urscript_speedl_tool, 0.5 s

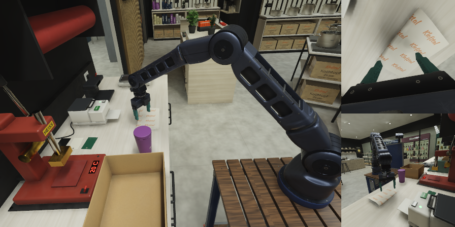R -188 625 895, 0 100 0, 59 0 81, 91. Camera 1586, -2 57 82, 100 3 0

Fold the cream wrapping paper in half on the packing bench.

speedl(in_tool([-0.033, 0.033, 0.025, 0.00, 0.00, 1.32]), a=5)
rq_move(43)
